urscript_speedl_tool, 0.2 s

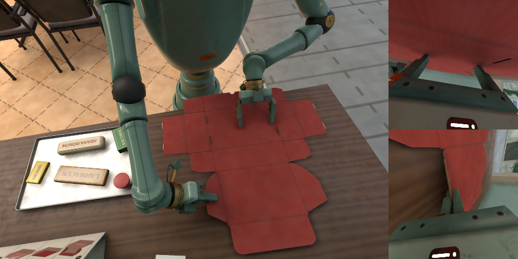R 22 646 130, 78 62 7, 61 -79 11, 4. L 204 664 414, 7 65 -76, 100 0 9, 110. Base. Camera 1482, -4 86 50, 100 5 0

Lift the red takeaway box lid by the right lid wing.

speedl(in_tool([0.012, 0.036, -0.035, -0.18, -0.18, -0.25]), a=5) # right
rq_move(246) # right
speedl(in_tool([0.000, 0.000, 0.000, 0.00, 0.00, 0.00]), a=5) # left
rq_move(0) # left
set_base([0.000, 0.000, 0.00])
